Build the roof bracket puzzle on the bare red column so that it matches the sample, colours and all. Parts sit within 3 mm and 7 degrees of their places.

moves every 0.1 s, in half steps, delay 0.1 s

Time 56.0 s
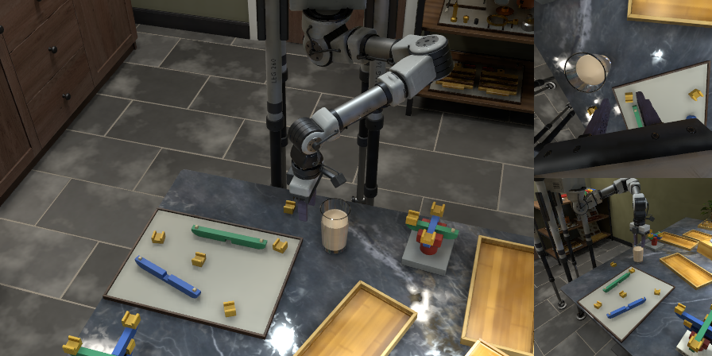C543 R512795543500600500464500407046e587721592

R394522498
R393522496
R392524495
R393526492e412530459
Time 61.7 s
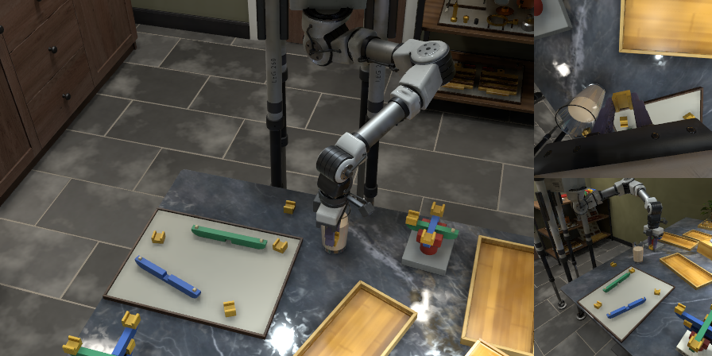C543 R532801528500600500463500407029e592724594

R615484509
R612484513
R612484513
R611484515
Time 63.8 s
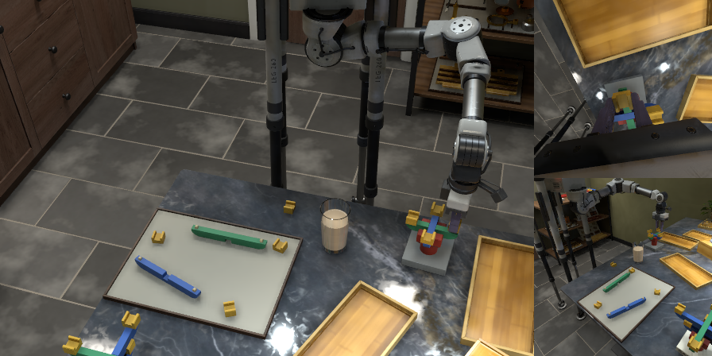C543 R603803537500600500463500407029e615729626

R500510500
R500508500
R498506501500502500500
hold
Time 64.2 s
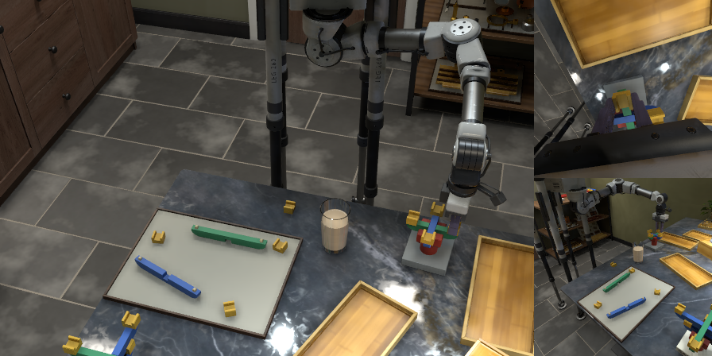C543 R603806537500600500463500407029e615730625

hold
hold
R500500500500500500515
R500500500500500500513
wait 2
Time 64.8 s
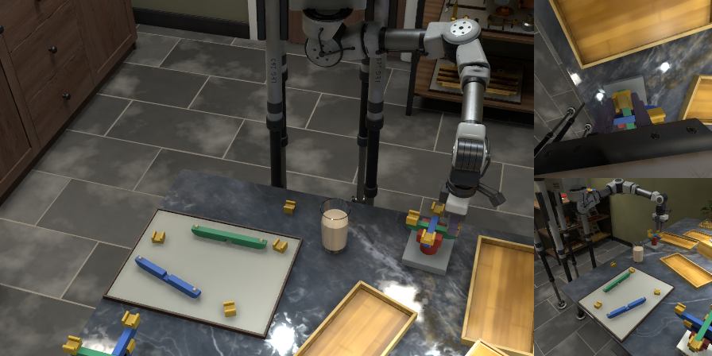C543 R603806537500600500462500408035e615730625

hold
hold
R500498500500500500488
R500484500
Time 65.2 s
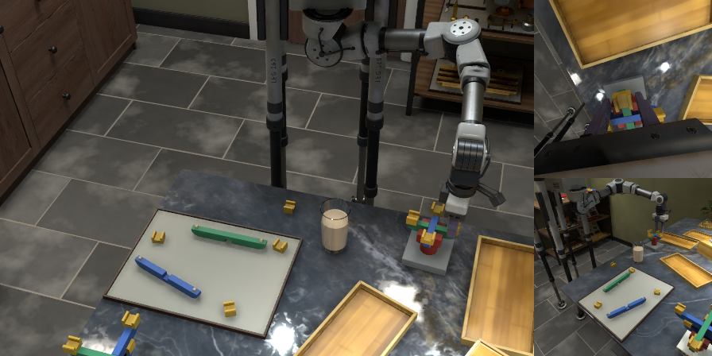C543 R603806537500600500462500408032e615730625

R496466500
R473456496
R444458492
R413472488500504500500
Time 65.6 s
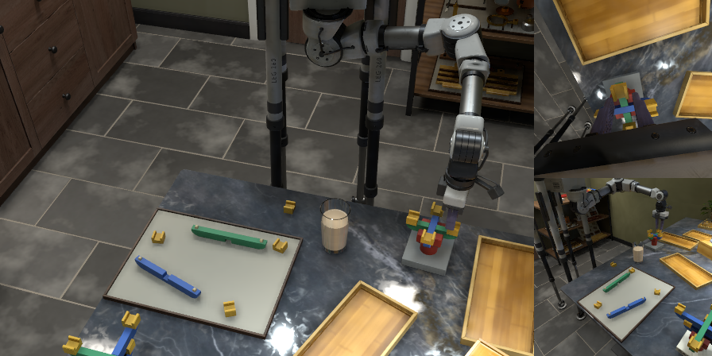C543 R599799537500600500462500408032e614727625

R394486486
R387498486500504500500
R387504486500504500500
R387508486500504500500
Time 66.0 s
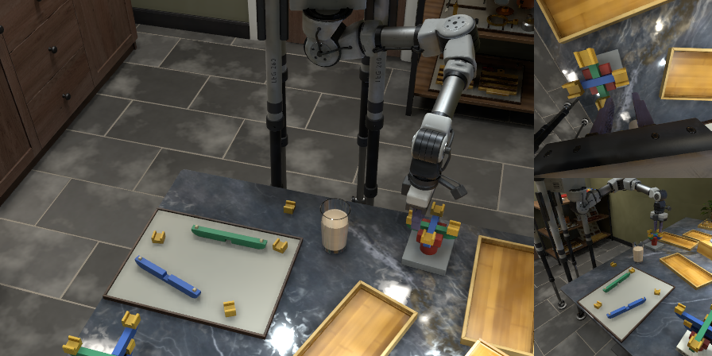C543 R574796533500600500459500409032e608723616

R387512486500504500500
R385512487500506500500
R385512487
R386512488501504502500
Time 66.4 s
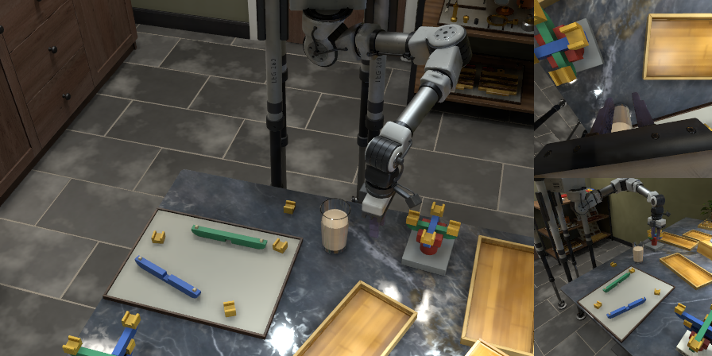C543 R553799530501600500456500410032e602723607

R387512490501504502500e450514442
R389510489500504500500
R389508489500504500500
R388508492500504500500
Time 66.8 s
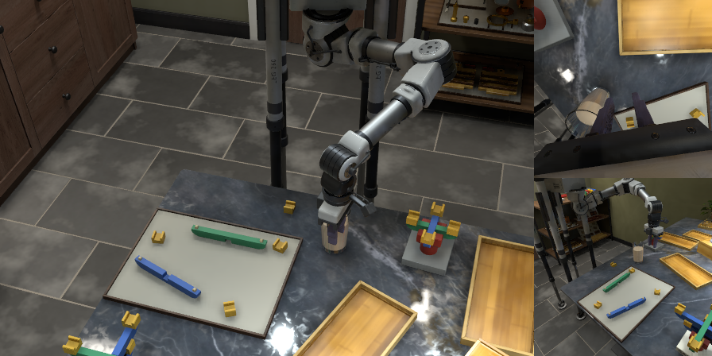C543 R526801528500600500453501411032e588725591

R389510494498504501500
R389512494498506501500
R389514494
R388512496500504500500
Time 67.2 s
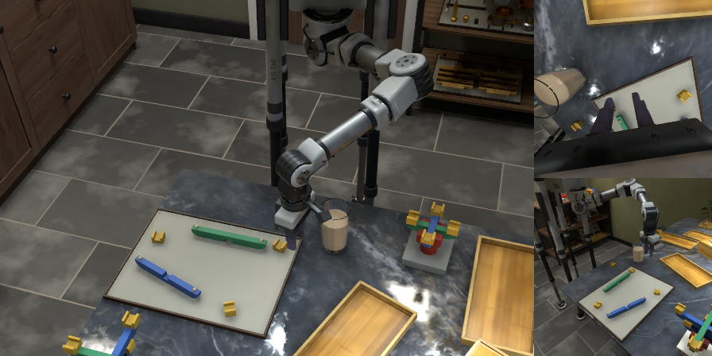C543 R505803526500600500451500413032e577726583

R387510499500504500500
R386510500500504500500
R386510500498504501500
R385512503498504501500
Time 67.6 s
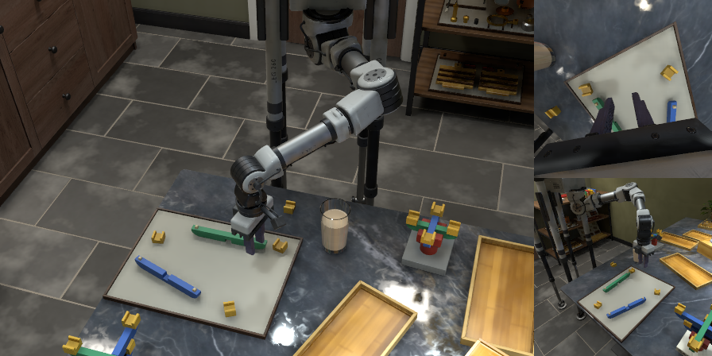C543 R477806526501600500448501415032e553730572

R386512504498504501500
R386512504500506500500
R386512502
R388516505498504501500
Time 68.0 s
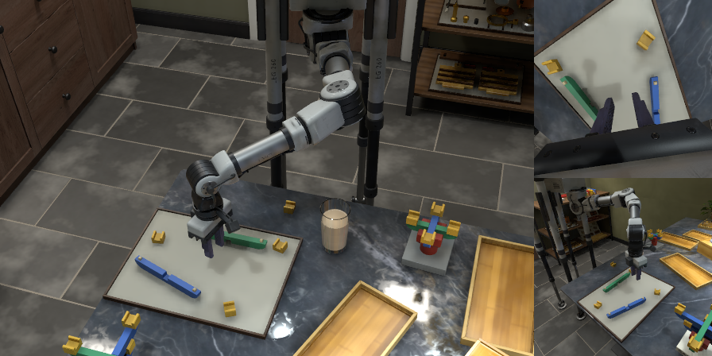C543 R456808526501600501445501416032e536733570

R391520506498504501500
R394524504498504501500
R400530502499504503500
R421540500
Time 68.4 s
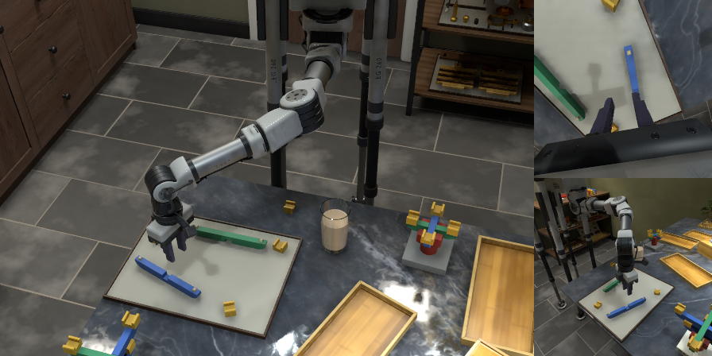C543 R433813527501600500443501418032e513740571

R448546499500502500500
R475540499
R491528500
R502514499
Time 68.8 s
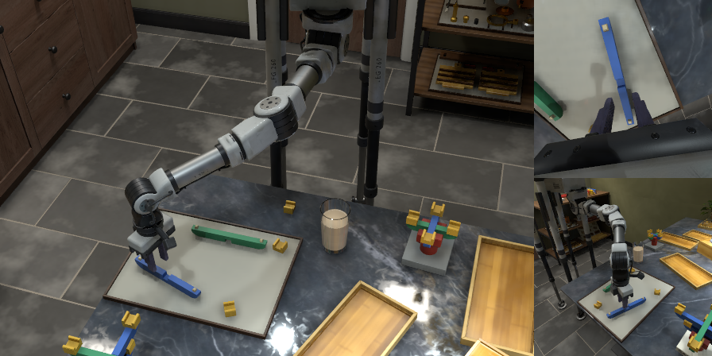C543 R423821527501600501442501418032e498747575

R502504499498500501500
hold
R500500500
hold
hold
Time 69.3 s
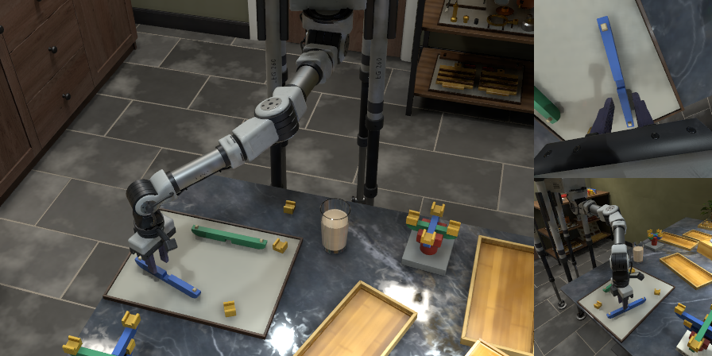C543 R423822527500600500442500418032e498748575

R500510500
R501522502
R499534503
R498538501500500500475
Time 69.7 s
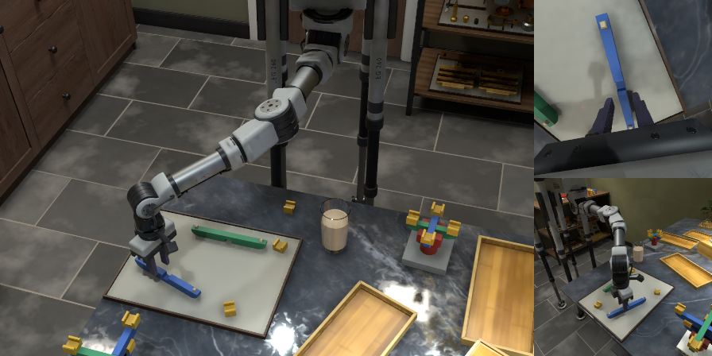C543 R423826527500600500442500418032e498749575

R498530501
R500520500
R500508500
hold
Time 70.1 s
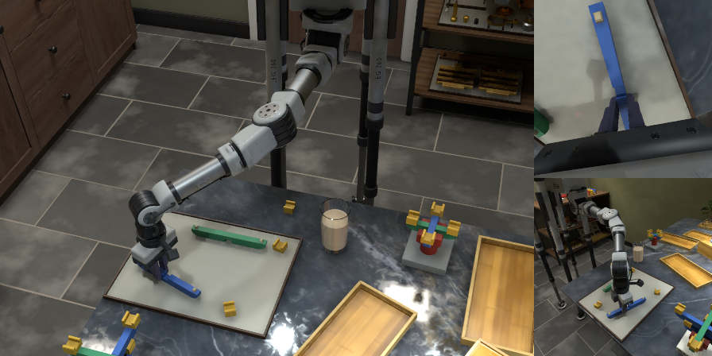C543 R423831527500600500442500418015e497753576

hold
R500504500500500500493
hold
R500502500
R500494500
R500484500
R500464500
R500452500
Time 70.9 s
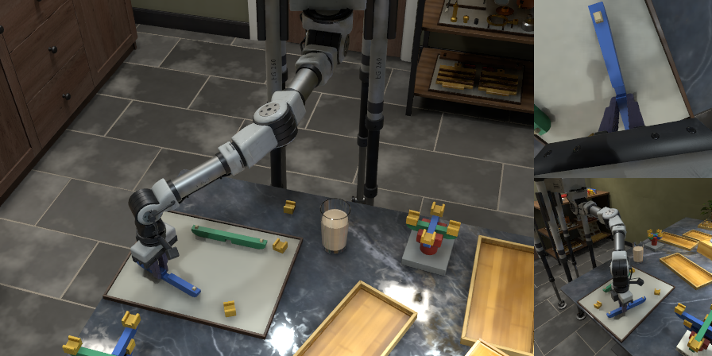C543 R423829527500600500442500418015e498752576

R500462500
R500478500
hold
hold
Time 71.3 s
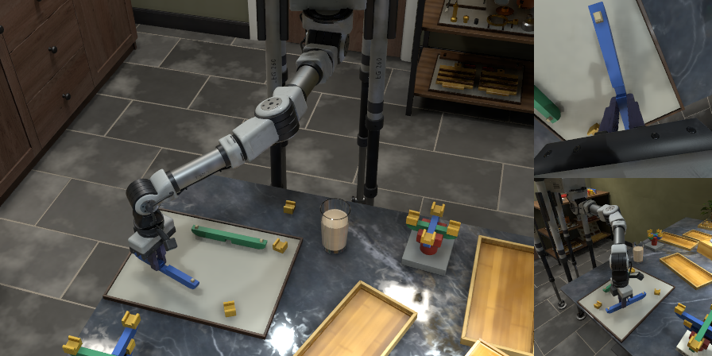C543 R423822527500600500442500418015e499748575

hold
R504484500500504500500
R513466500500510500500
R538450501500516500500
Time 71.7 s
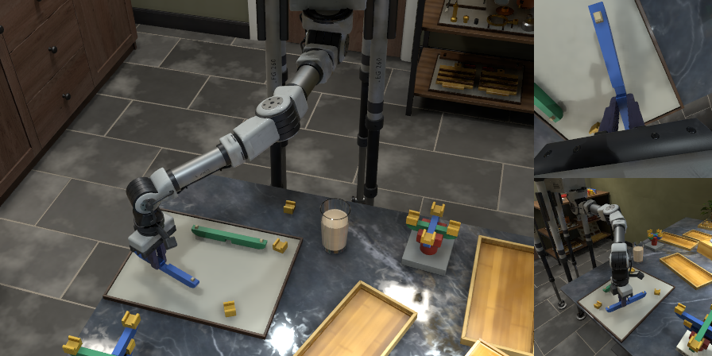C543 R424820527500600500440500420015e499747575

R564446501500520500500
R586448501500522500500
R596452503502524499500
R603460504502524499500
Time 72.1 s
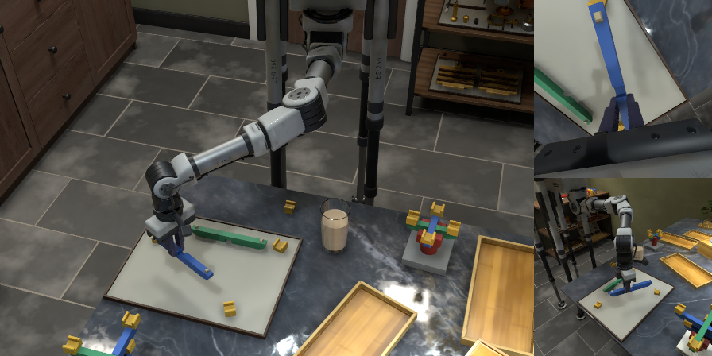C543 R438809528500600499429499429015e515738571

R605464503502524499500
R608468501502524499500
R610472500502524499500
R609472503502524499500
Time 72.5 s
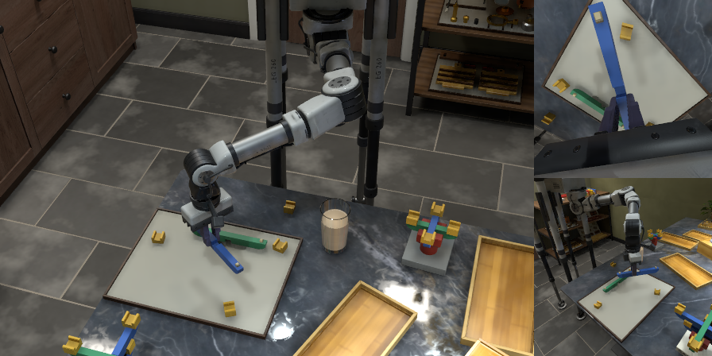C543 R461802528500600499418500443015e537731570

R608474505502524499500
R606472505500522500500e596488525
R603474504500522500500
R604478505502524499500
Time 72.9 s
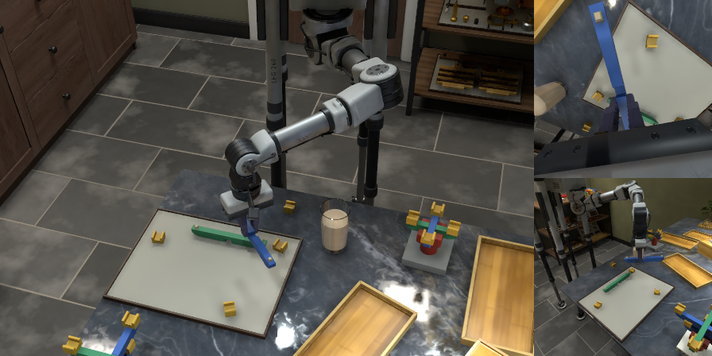C543 R483796529500600499409500458015e559727575

R606482506502524499500
R607484508502524499500
R609484512500524500500
R606484514500522500500
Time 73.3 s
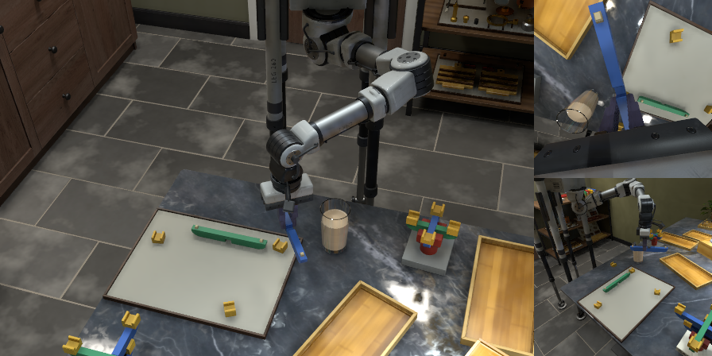C543 R506792531500600500403500475015e577725583

R603486517500522500500
R605488516502524499500
R607490515502524499500
R607494517502522499500
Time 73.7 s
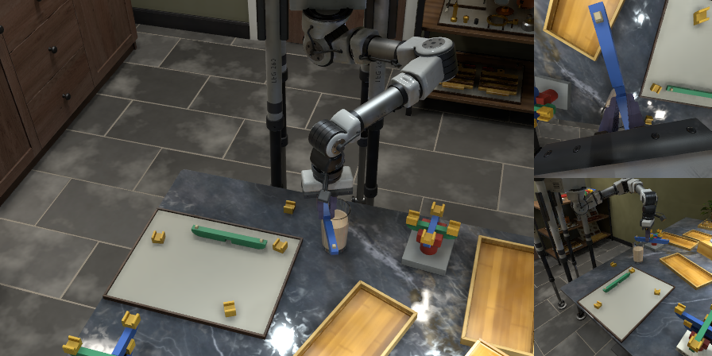C543 R529789535500600500400500492015e593724595

R608496519500522500500
R608498519500524500500
R610500518500524500500
R609502521500524500500
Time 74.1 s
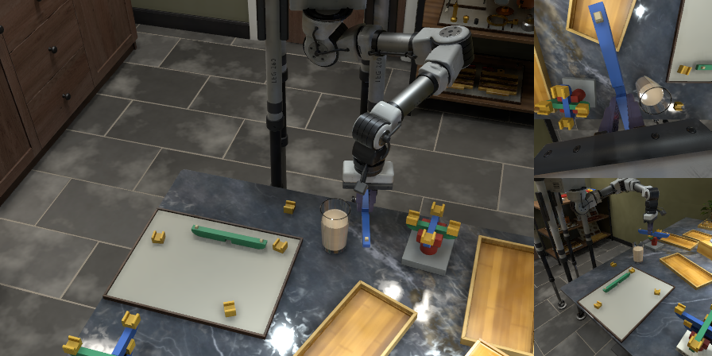C543 R552788539500600500400500510015e605725609

R607502522499522498500
R607504520499522498500
R606508518502524499500
R601516518502522499500
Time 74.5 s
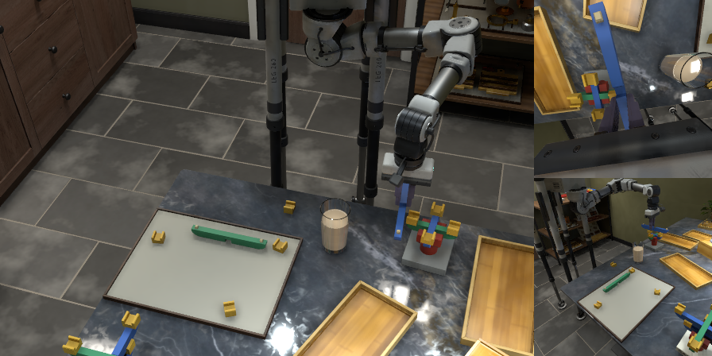C543 R575789543500600500404500527015e614727624

R592524518500520500500
R568534515500514500500
R542540508
R521536501499502498500
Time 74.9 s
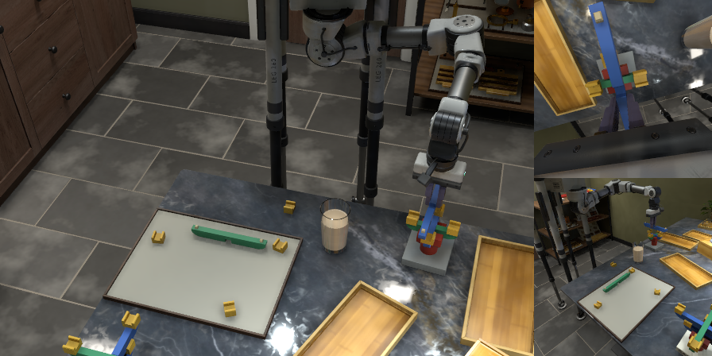C543 R592795547500600500408499539015e618731633

R506524499
hold
R497502499
hold
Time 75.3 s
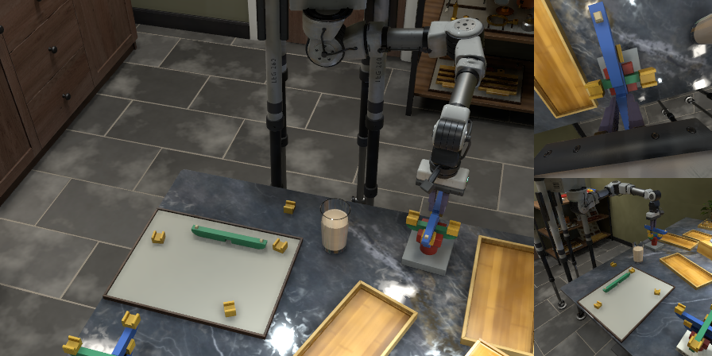C543 R594799547500600500408500539015e619734634

hold
R500500500
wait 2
R501506502
R502510504
R502514504500498500500
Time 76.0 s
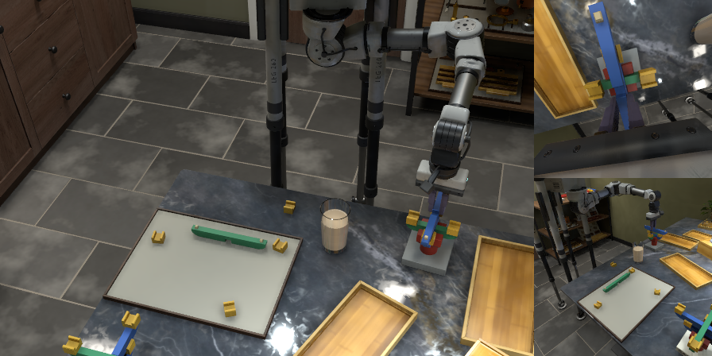C543 R594800547500600500408500539015e619734634

R501516502
R500512500
R499508498
hold
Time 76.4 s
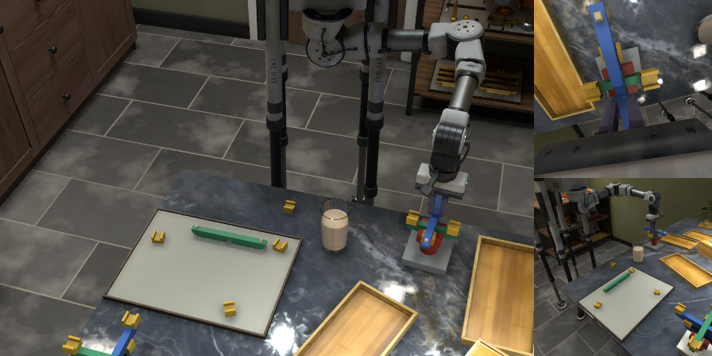C543 R594803547500600500408500538015e619736634

hold
hold
R500504500500500500514
R500504500500500500513
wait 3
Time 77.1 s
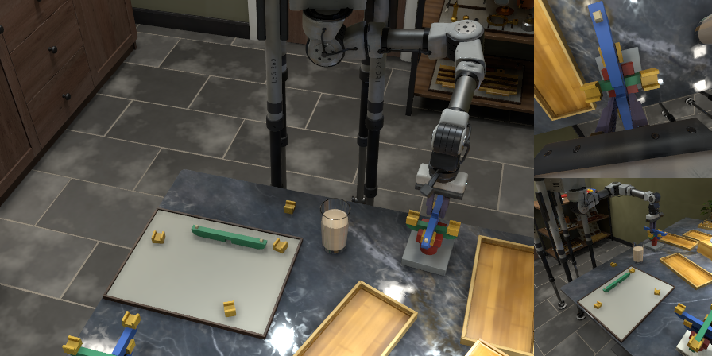C543 R594803547500600500408500538029e619736634

hold
R500490500e500502500
R501474502
R493456504500502500504
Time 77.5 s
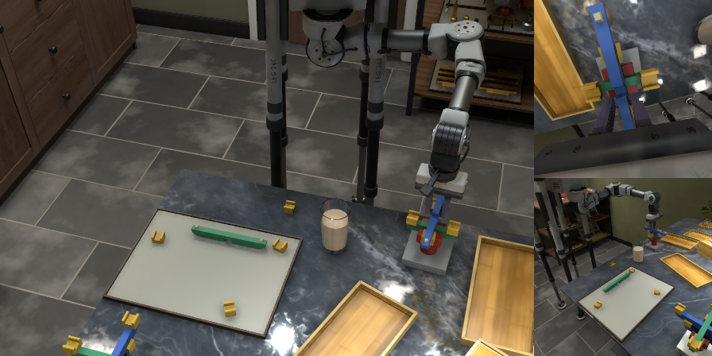C543 R594802547500600500408500538028e619736634

R478442505500506500500
R449448506500512500500
R419464508500522500500
R395480509501530502500
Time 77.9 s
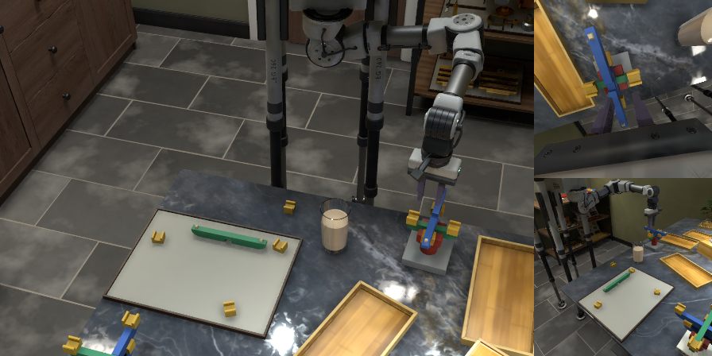C543 R586791548500600499410501544032e618731634

R386486509503534501500
R384494510502536499500
R386500511500536500500
R386504511500534500500
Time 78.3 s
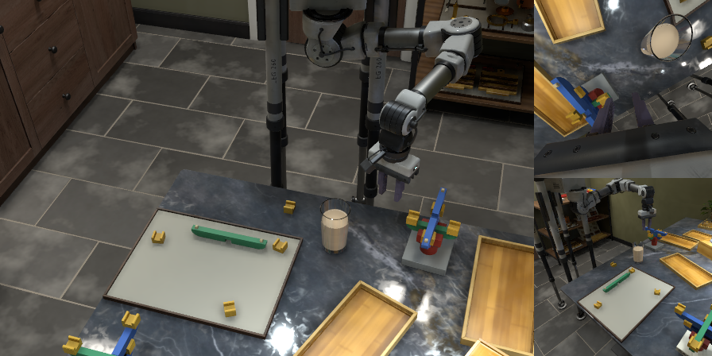C543 R562789550501600500424500565032e615728625

R386506511501534502500
R386510511501536502500
R388512510498536501500
R388514510498534501500
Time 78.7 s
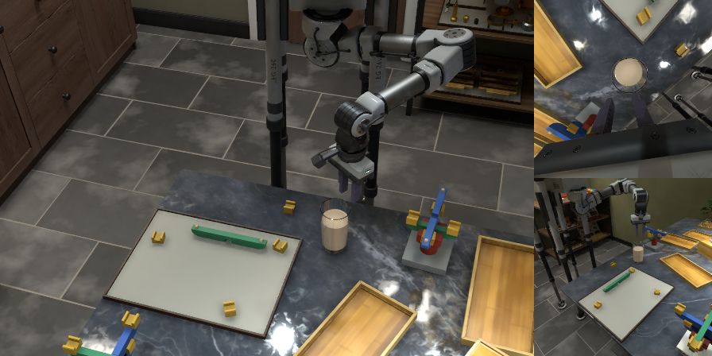C543 R538791552500600500444500583032e608728612

R390516509501534502500
R391518511501536502500e440518427
R391522511500536500500
R390526513500534500500
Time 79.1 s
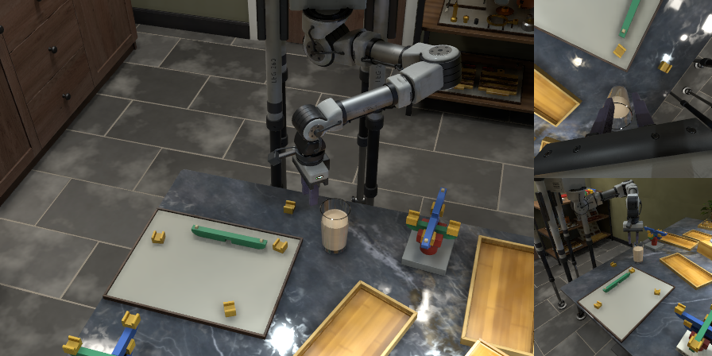C543 R514794554500600500467500594032e597730597

R390528513500534500500
R392528512499536503500
R394532512499536503500
R395536511500534500500
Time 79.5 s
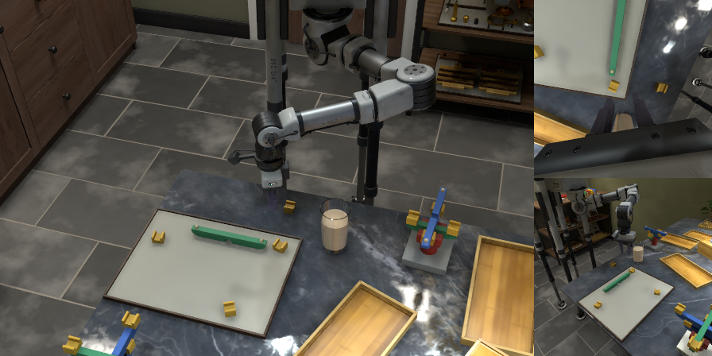C543 R488801557500600500496500600032e575734580

R397540510500534500500
R401546508500534500500
R404552506498534501500
R420556505498528501500
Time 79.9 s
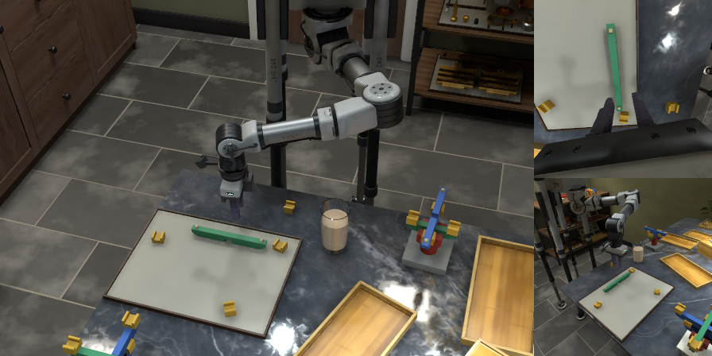C543 R467811559501600500521500598032e555740571

R447560502501518502500
R472552498501508502500
R490536498
R497520499498500501500
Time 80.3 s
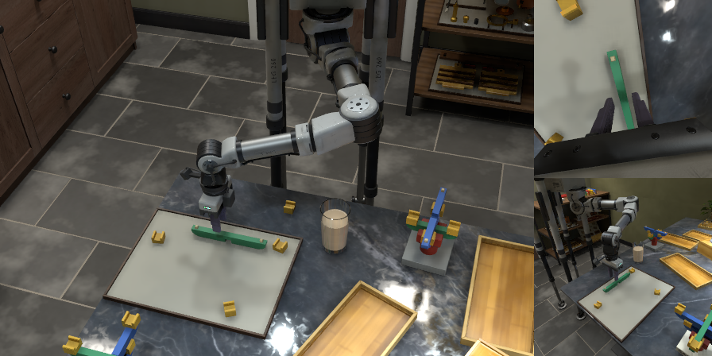C543 R459821559500600501530499596032e547745569

hold
hold
hold
R502510499
R502522499500502500500
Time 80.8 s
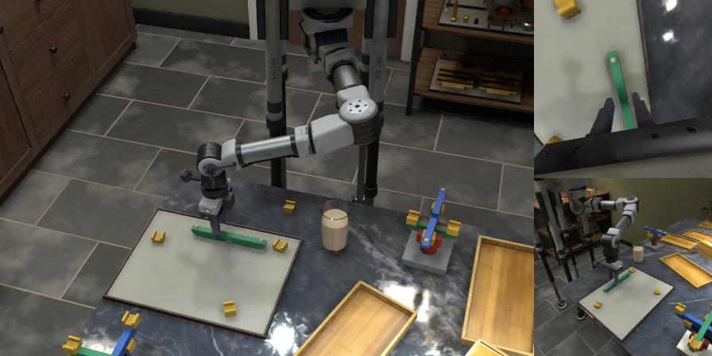C543 R459823559500600500530500596032e547747569

R502532499
R499536498500500500475
R499530498
R500520500
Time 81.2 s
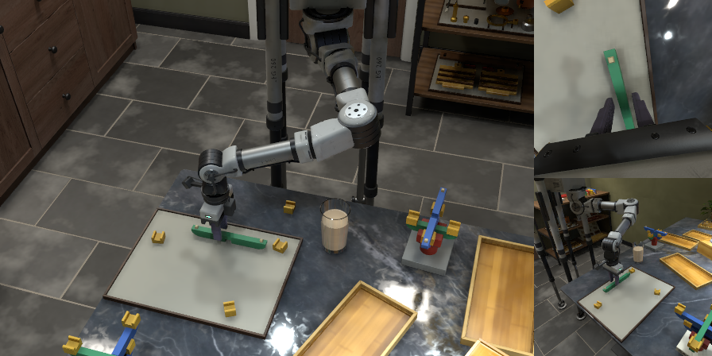C543 R459829559500600500530500595032e547750569

R502508499
hold
R502502499500500500492
R502502499500500500493
hold
R500492500
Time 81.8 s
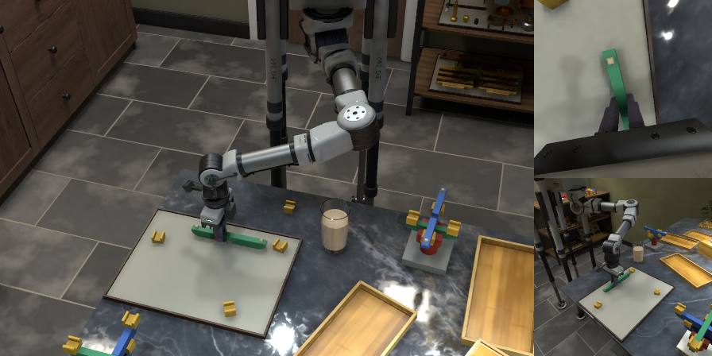C543 R459831559500600500530500595015e546751569

R500482500
R501464497e507490501
R502456499
R500464500
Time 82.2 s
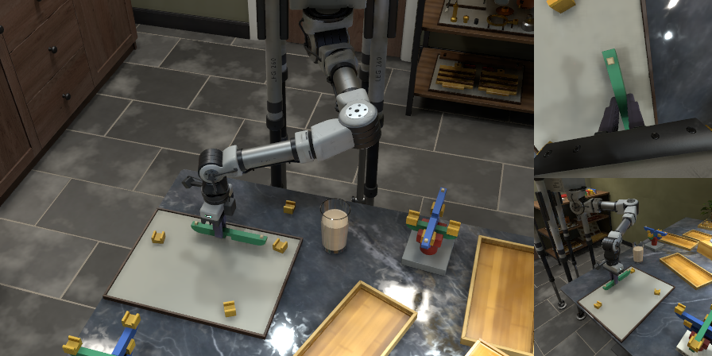C543 R459825558500600500530500595015e548749569

R498478501
hold
hold
hold
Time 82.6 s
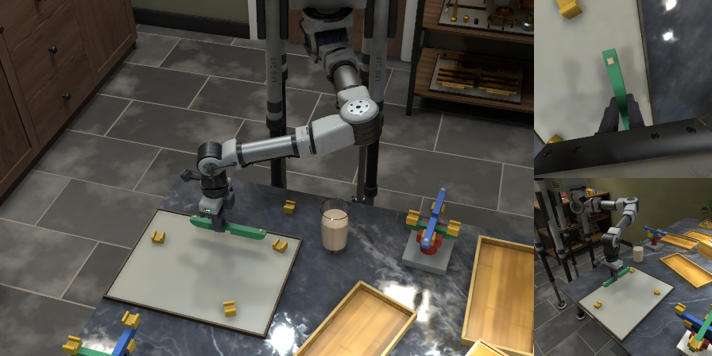C543 R459822558500600500530500595015e547747569

R503484501
R508464498500502500500
R522438491
R537422481
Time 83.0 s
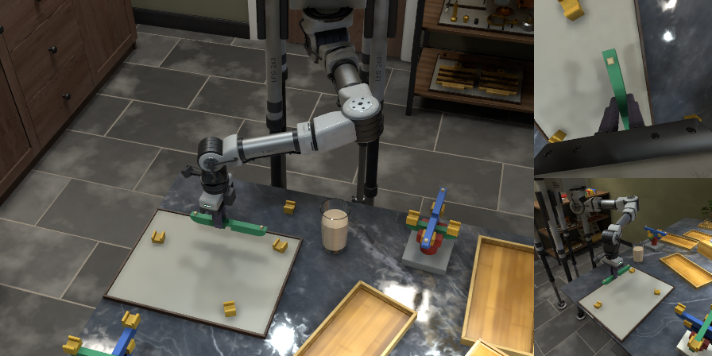C543 R461815558500600500531500595015e550743570

R556420469500502500500
R570432462
R580444455
R586452449
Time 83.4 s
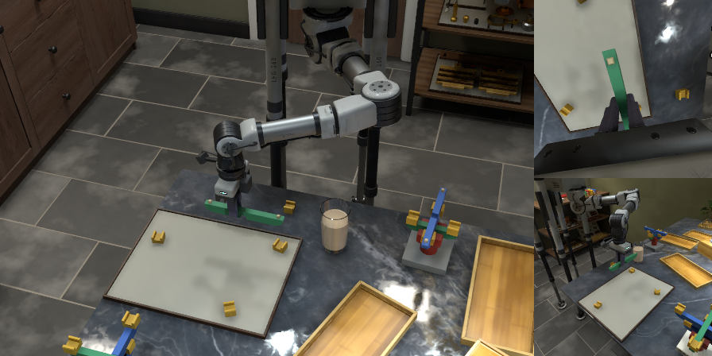C543 R473801551500600500532500595015e559737573

R591460449502502499500
R594466450
R595472454499502498500
R601474455499502498500
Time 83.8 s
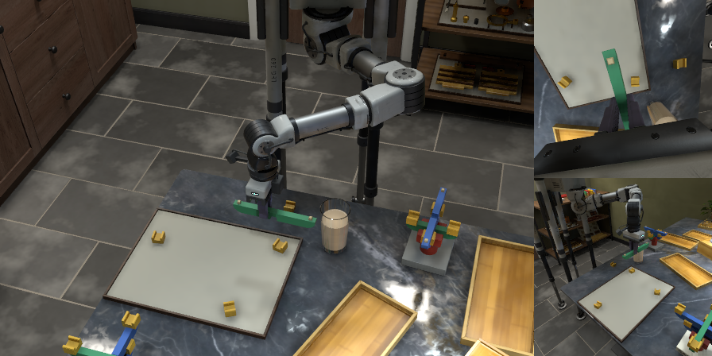C543 R493793541500600500533500594015e573733579

R603476463500502500500
R605480469500502500500
R607482477
R607484486499502498500
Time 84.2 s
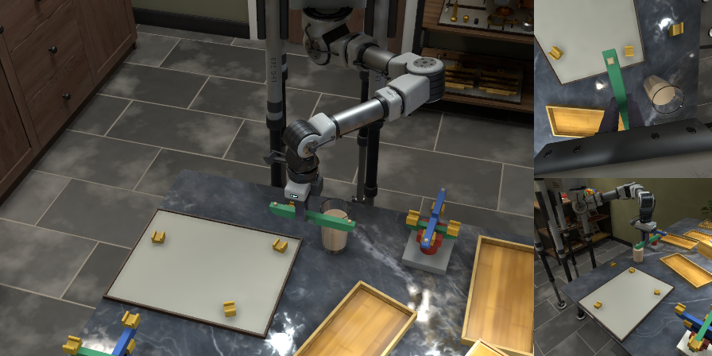C543 R515788533500600500534500594015e586731587

R607486495
R608488501500502500500e557506554
R610490509
R610494514
